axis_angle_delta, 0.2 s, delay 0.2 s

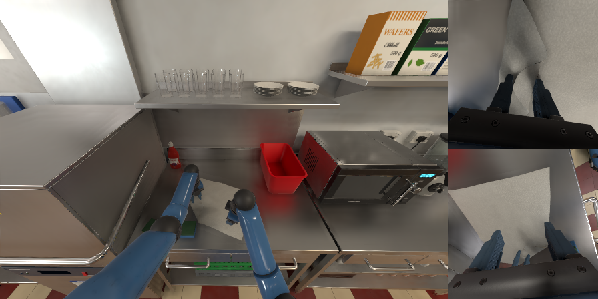R 516 -32 126, 34 14 -93, -89 37 -27, 70. L 682 176 15, 0 0 -100, 53 -85 0, 35. Camera 118 1 774, 82 1 -58, 1 -100 0

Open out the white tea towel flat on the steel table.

right position: 0.0 0.0 0.0
left position: 0.5 -0.8 0.1; gripper: 1.5
